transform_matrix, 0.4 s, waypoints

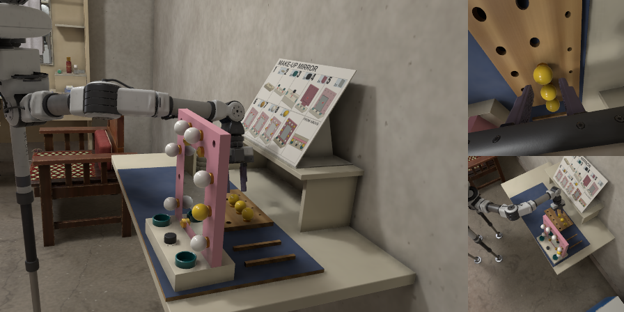R 896 -80 79, 14 -31 -94, 91 42 0, 41. Base. Camera 909 -1170 501, -2 96 -28, 100 4 7
matrix: -0.396 0.907 0.145 0.896 0.851 0.422 -0.313 -0.080 -0.344 -0.001 -0.939 0.079; gripper: 0.041
base: 0.000 0.000 0.000

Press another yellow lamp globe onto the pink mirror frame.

matrix: -0.396 0.907 0.145 0.893 0.851 0.422 -0.313 -0.079 -0.345 -0.001 -0.939 0.052
